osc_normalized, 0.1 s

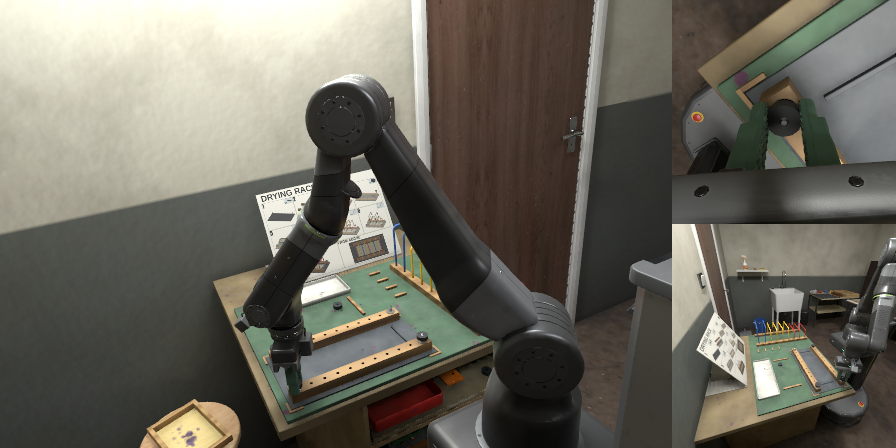R 386 292 52, 0 0 -100, 88 -48 0, 23. Base. Camera -362 469 690, 86 -35 -37, -41 -91 -10

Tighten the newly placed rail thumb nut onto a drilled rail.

[0.002, -0.001, -0.001, 0.000, 0.001, -0.008, 0.40, 0.000, 0.000, 0.000]
